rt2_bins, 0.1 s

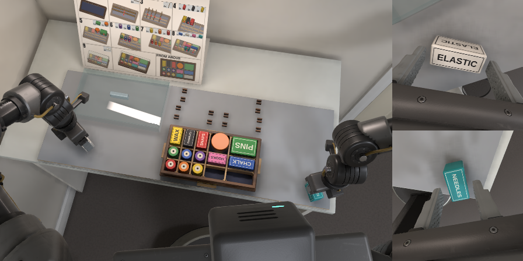R 293 -298 77, 0 0 -100, 16 -99 0, 44. L 513 402 58, -1 0 -100, -77 -63 0, 89. Base. Camera 103 57 1113, 35 -2 -93, -8 -100 -1

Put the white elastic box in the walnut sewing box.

0 128 128 128 128 128 128 154 128 128 127 128 128 128 50 128 128 128
